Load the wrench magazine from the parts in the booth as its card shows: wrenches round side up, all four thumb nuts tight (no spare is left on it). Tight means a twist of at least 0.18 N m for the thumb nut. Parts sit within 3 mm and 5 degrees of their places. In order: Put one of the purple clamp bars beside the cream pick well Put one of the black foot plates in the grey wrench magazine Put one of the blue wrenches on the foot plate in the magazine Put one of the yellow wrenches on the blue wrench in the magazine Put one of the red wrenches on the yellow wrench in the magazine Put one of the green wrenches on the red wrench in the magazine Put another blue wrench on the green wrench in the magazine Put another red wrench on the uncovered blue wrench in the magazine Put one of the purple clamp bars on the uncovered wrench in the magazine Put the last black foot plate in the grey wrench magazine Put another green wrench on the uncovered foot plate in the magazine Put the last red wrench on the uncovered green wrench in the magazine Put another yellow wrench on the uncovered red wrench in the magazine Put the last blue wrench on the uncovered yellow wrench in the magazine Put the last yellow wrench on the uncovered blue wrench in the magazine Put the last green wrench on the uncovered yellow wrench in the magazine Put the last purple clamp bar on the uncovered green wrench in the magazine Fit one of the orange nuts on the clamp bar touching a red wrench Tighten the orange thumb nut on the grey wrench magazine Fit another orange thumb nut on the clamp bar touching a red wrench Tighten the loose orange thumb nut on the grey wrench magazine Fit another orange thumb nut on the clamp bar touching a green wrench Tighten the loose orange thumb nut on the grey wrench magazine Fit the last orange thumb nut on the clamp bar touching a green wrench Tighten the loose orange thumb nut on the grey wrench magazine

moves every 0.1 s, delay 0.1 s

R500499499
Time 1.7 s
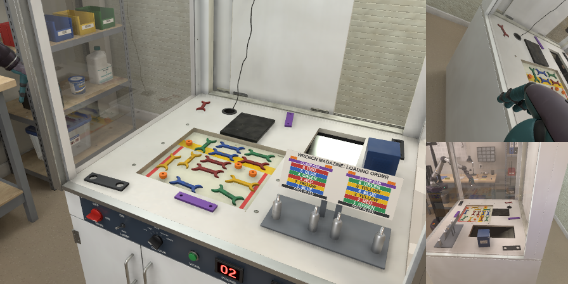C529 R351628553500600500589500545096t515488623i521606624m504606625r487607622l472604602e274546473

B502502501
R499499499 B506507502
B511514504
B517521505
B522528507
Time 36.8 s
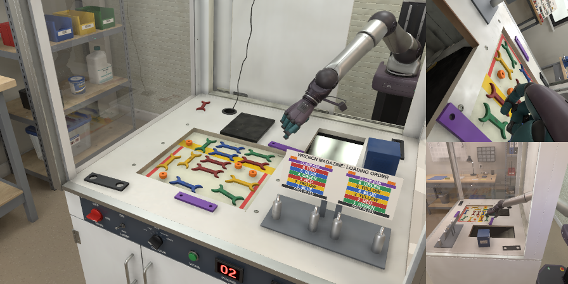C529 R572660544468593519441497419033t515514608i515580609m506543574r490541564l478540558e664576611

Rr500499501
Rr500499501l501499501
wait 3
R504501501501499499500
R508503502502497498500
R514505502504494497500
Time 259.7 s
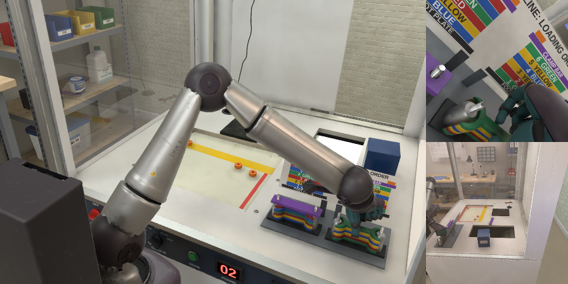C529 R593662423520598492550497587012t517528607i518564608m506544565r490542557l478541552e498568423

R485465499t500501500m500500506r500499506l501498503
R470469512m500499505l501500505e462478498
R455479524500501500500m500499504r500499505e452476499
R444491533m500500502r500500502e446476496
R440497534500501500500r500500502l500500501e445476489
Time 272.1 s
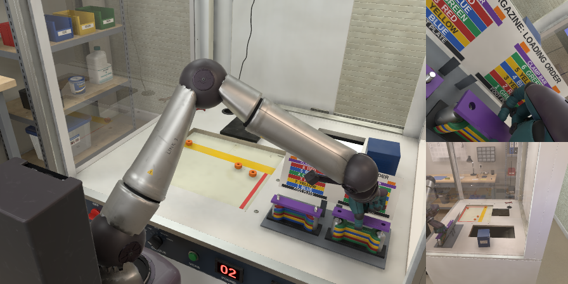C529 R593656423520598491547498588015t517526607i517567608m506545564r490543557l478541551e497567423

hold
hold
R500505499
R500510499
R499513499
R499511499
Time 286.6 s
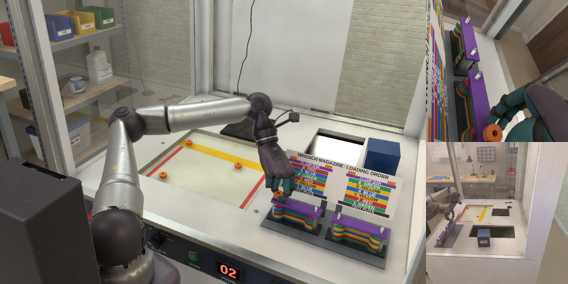C529 R547653448501600500532500405019t514528624i524561625m506563625r490543556l478542551e445614470

R500501498500565501500e563475491
R500501498500557501500e554463485
R500500498500537501500
hold
hold
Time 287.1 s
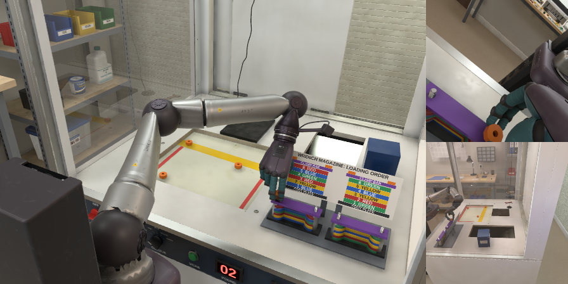C529 R547653448500600500454500411018t513528624i524560625m506563625r490543556l478542551e469606467

hold
hold
Rt503511497i499495498m500495498e500494498
R499499499500495500500t500502500i500499500m500499500e496487496
R499499499500475500500t500498500i500502500m500502500e477480496
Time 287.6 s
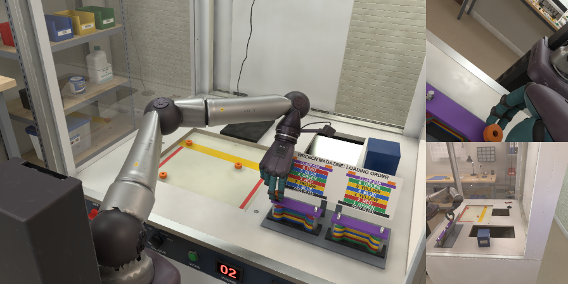C529 R547653448500600500454500411020t513527624i524560625m506563625r490543556l478542551e469604466

R499500499500454500500t500497500i500504500m500504500
R499500500500438500500t500495500i500508500m500506500r500499501l500499501
R499499499500432500500t501496499i500508500r500499502
R500499499500430500500t501499500i499505500r500498506l500499504
R500499499499430499500r500499504l500499503e448457469
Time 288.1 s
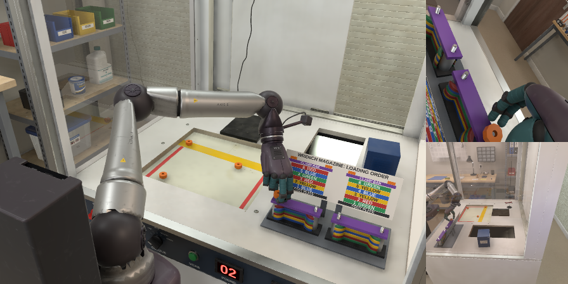C529 R547653448499600501526501403032t514522624i524569625m506569625r490542557l478541552e452595463

R500499499499430499500t501502500r500499507l501499506
R499499499499430499500t501501500
R499500499500433499500r500499503l501499504
R500501499500436499500m501500500r500500502l500500502
R500500499501444499500r500500501l500500501
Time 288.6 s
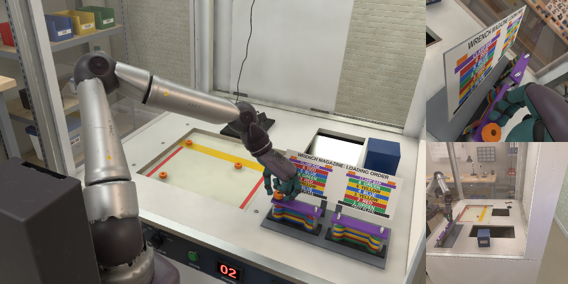C529 R546653448498600500596501472031t515524624i523570625m506570625r490540565l479539559e438570444

R500499499501454499500
R500498499501461499500
R500498499501465499500e536479442
R500498499501466499500
R500498499501467499500e527492463
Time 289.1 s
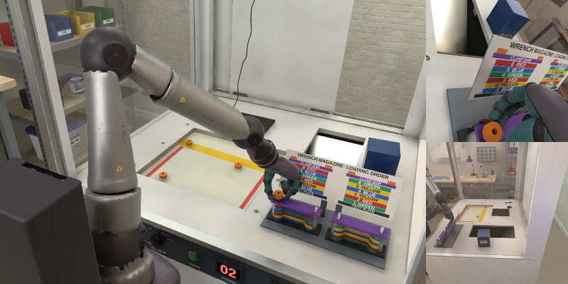C529 R546653448499600499593501537031t515524624i523570625m507570625r490540566l479539559e455550411

R500497499501467499500
R500497499501467499500
R500497499501463500500
R500498500501455500500
R500499500501446500500
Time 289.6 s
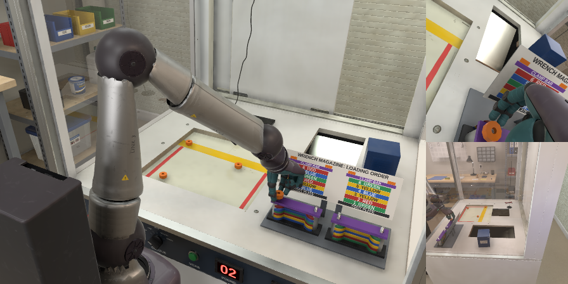C529 R546653448499600499563501578031t515524624i523570625m507570625r490540566l479539559e465548400

R500500500501439500500
R500500500501434500500e547518521
R500500499501431501500
R499500498500430501500
R499501497500430501500
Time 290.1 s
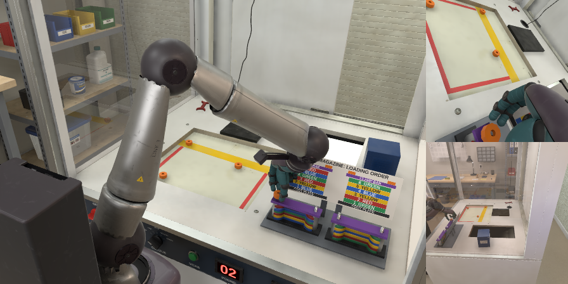C529 R547652449501600500474500597031t515524624i523570625m507570625r490540566l479539559e482553405

R499501497499434501500
R499501497499453501500
hold
R499500498
hold
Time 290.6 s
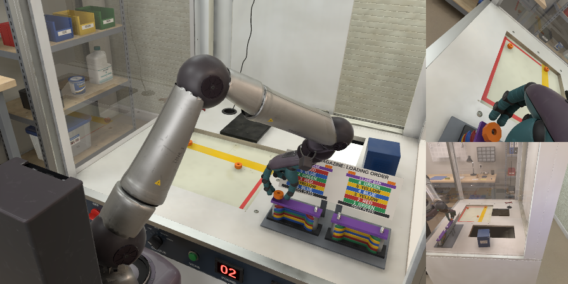C529 R546653448500600500417500555031t515524624i523570625m507570625r490540566l479539559e497562411

hold
hold
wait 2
R498500499
hold
hold
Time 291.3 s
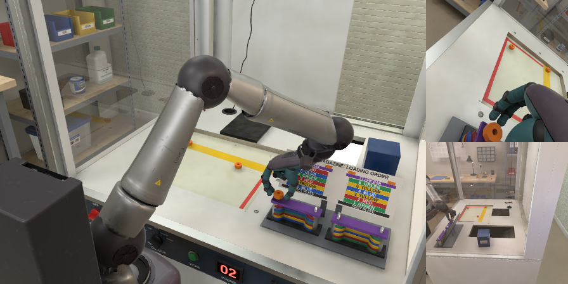C529 R546653448500600500417500555031t515524624i523570625m507570625r490540566l479539559e497562412

hold
R500499500t500505500i500496500m500495500
R500499501500501500500
R500499500500502500500t500505500i500496500m500495500
R500500500500507500500t500499500i500496500m500497500
R499500500500525500500t500508498i500498500m499497499e487491496
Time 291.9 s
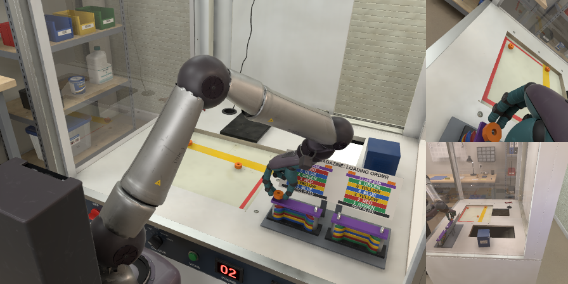C529 R546653448500600500418500557023t515527625i523566625m507565625r490540566l479539559e497562412

R499500500500546500500t502524492i499491497m499490496r500500497l500500498
R499500499500561500500t504537484i498485494m499484492
R499499500501568500500t505536484i498484494r500500497l501500497
R499499500501570499500i497484494m499484493r500500497
R499499500501569499500t506533486i497485495m499486494r500500497l501501498
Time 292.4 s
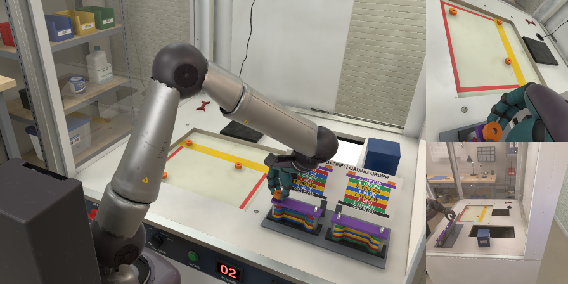C529 R547653448499600499478500598017t514531624i524563624m506562624r490540563l479539557e486555407

R499498500500564499500t506530488i497487496m500488495r500500497l500500498
R499499500500558499500t505526491i498489497m500490496r500500497l500500498
R499499500500551499500t504520493i499492497m500493497l500500498
R499499500500543499500t504516495i499494498m500494498r500501497l500501498
R500499500500537499500t503512497i499495499m501495499l500501498
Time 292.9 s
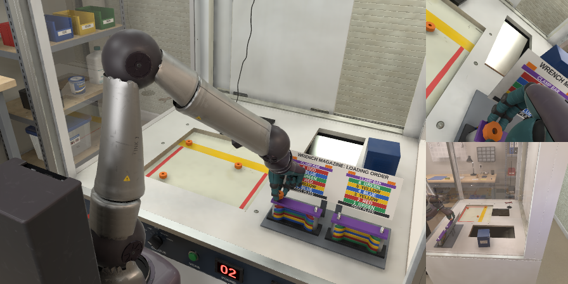C529 R546653448499600499562501578018t514531624i524564625m505563625r490540559l479540553e467548400

R500499501501533499500t503513497i498493498m501494498e478500514
R500500501500531499500t503515495i498492497m500493497r499501499l500501499
R500500501500532500500t503515495l500501499e474507533
R500500501500534500500t503516495i499493498r499501499
R501500501500536499500t503521493i499490497m500492496r500501499e465518552
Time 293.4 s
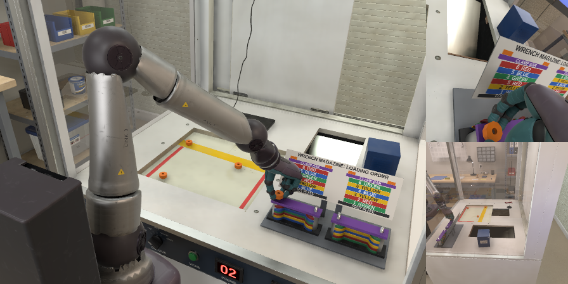C529 R546653448499600500592501539019t515530624i523564624m506562624r490542556l478542551e458549406

R501499500499538499500t504527490i498487496m500489495
R501499500499545499500r500501500
R501499500499554499500i498488496m499490496
R501499500499562499500t505526490i498489496
R501499500499567499500t505525491i498490497m500491497
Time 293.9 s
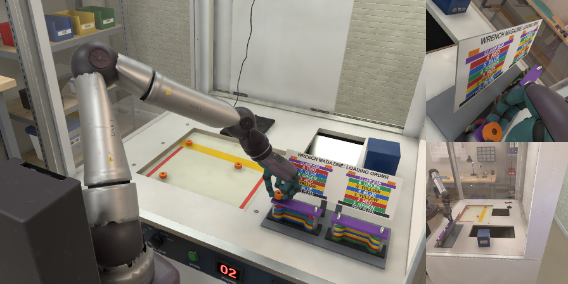C529 R546653448499600501596501473018t514530624i524563624m506562624r490543556l478542551e442562434

R501499500499569500500t505523492
R501499499499569500500t505522493m500492497
R501500499499570500500t505520494i498491498
R501500499499570500500t504518494i498492497m500493497
R501500498500570501500t504516495i499493498
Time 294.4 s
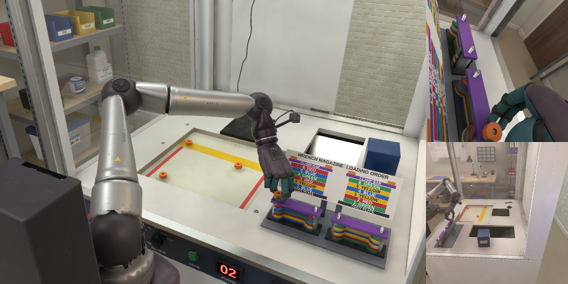C529 R546653448501600500517500401018t515530624i523564625m506563625r490543556l478542551e451593463

R501500498500568501500t504514496i499493498m500495498
R501500498500551502500t504515496m500494498
R501500498500529502500t504517495i498492497m500493497
hold
hold
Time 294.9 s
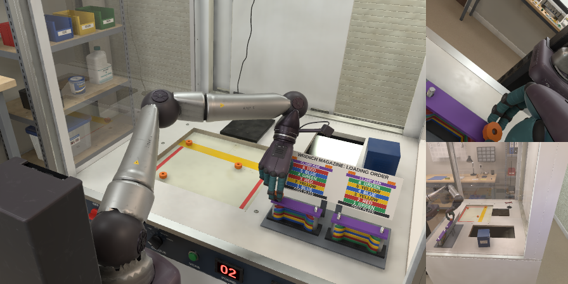C529 R546653448500600500454500411019t515530624i523564625m506563625r490543556l478542551e468599464

Rt504519494i499491497
Rt504521493i499490497m500492497
Rt503513496i499494498m500495498e501497498
R500499498500499500500t500502500i499499500m500499500
R500499498500489500500t500498500i499502500m500502500e493485495
R500500498500468500500t500496500i500504500m500504500
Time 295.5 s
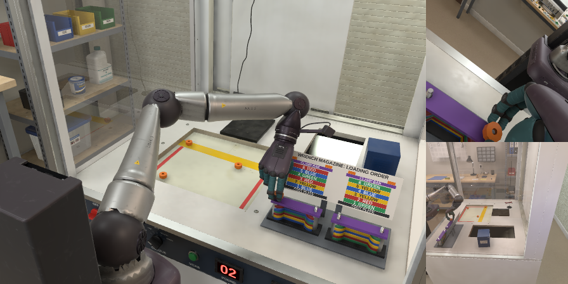C529 R546653448500600500453500412019t515529624i523564625m506563625r490543556l478542551e469599463

R500500498500448500500i500504500m500504500
R499500499500436500500t500498500i500502500
R499499500499431500500t500499500i500499500
R500499500499430499500t500498500i500499500m500502500r500499502l500499501
R500499500499429499500i500501500r500500504l501497503
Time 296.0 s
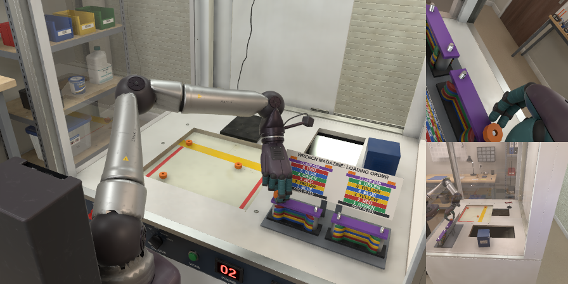C529 R547653448499600501531501405028t515525624i523567625m506567625r490543556l478542551e447583456

R500500500499429499500r500499503l501498505
R499500499499430499500i501502500r500498506l500499503
R499501499500430499500m501501500r500498505l500500502
R499500499500435499500r500499505l500500502
R500500499501446499500r500500502
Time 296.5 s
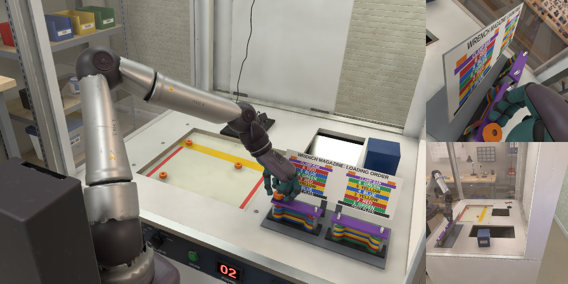C529 R546653448499600500595501470031t514524624i524569625m506569625r490540563l478539555e442563435

R500499500501458499500r500500502l501500502
R500498500501465499500e531481447
R500497500501468499500l500500502
R500498499500469499500l500500502e525492463
R501497498500470499500
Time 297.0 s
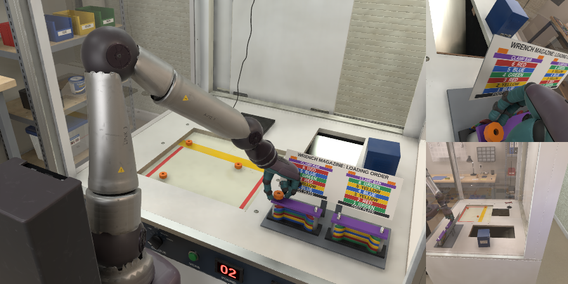C529 R546654448499600500594501535031t514523624i524569625m507570625r490540566l479539558e457549408

R500498499500470500500
R500498499501470500500
R500498500501467500500e518501492
R500499500501459500500
R500499500501451500500
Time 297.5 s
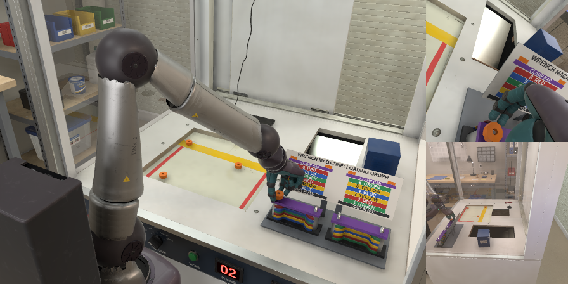C529 R546653448499600499569501573031t514523624i524569625m507570625r490540566l479539560e466548398

R501499500501443500500
R500499499501436500500
R500500498501432500500
R500501497501430501500
R499501497500430501500
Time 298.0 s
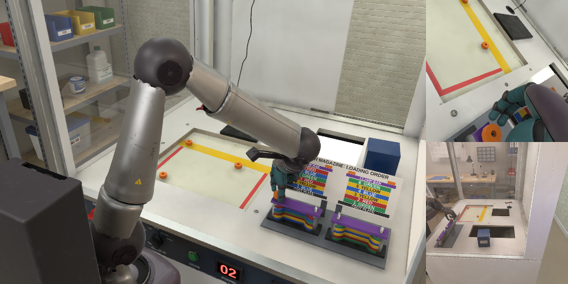C529 R546653449501600499491501600031t514523624i524569625m507570625r490540566l479539560e482552401

R499501497500431501500
R499500497499447501500
R500500498499469501500
R499500498
hold
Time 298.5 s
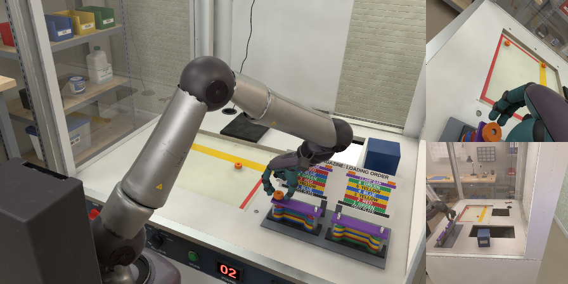C529 R546653448500600501418500557031t514523624i524569625m507570625r490540566l479539560e499562406

hold
hold
R500500499500501500500t501505500i500497500m500496500
R499500500500502500500
R499499500500503500500m500496500
